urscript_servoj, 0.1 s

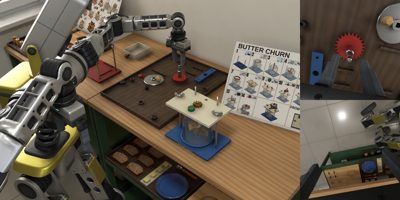R joints 117 56 -70 130 -49 111 -162, 249 -198 332, 0 0 -100, -91 41 0, 110. L joints 113 98 -111 80 87 -91 47, 298 624 119, 0 0 -100, -91 42 0, 37. Torso joints 435. Base. Camera 756 -806 970, -33 75 -58, 93 35 -7
servoj([2.0411, 0.9857, -1.2135, 2.2662, -0.8479, 1.9315, -2.8253]) # right
rq_move(0) # right
servoj([1.9707, 1.7148, -1.9373, 1.4012, 1.5103, -1.5953, 0.8282]) # left
rq_move(170) # left
set_torso([0.435])
set_base([0.000, 0.000, 0.0000])

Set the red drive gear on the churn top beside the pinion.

servoj([1.9339, 1.7098, -1.9775, 1.3882, 1.5273, -1.5176, 0.8217]) # left
set_base([0.000, 0.000, 0.0003])
